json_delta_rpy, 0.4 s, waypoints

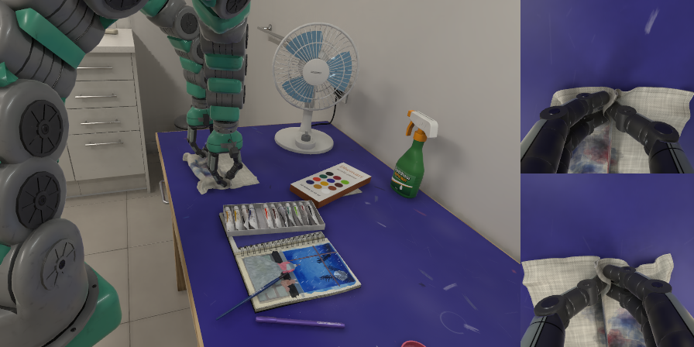R 581 -84 18, 0 0 -100, -89 46 0, 0, tips 0 -8 146, 12 3 147, -12 3 147. L 662 79 18, 0 -1 -100, 89 -45 0, 0, tips 0 7 146, 12 -5 147, -12 -4 147. Camera -11 -615 498, 71 50 -50, 60 -80 7

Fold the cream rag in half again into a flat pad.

{"right": {"position": {"x": -14.6, "y": 5.0, "z": 39.6}, "rotation": {"roll": -0.5, "pitch": 0.1, "yaw": 0.0}, "thumb": {"thumb_x": 0.0, "thumb_y": 15.2, "thumb_z": -7.0}, "index": {"index_x": 0.0, "index_y": -10.5, "index_z": -5.0}, "middle": {"middle_x": 0.0, "middle_y": -12.9, "middle_z": -6.0}}, "left": {"position": {"x": -14.1, "y": 8.8, "z": 39.9}, "rotation": {"roll": 0.5, "pitch": -0.2, "yaw": 0.0}, "thumb": {"thumb_x": 0.0, "thumb_y": -14.3, "thumb_z": -6.8}, "index": {"index_x": 0.0, "index_y": 11.1, "index_z": -4.8}, "middle": {"middle_x": 0.0, "middle_y": 11.1, "middle_z": -4.9}}}
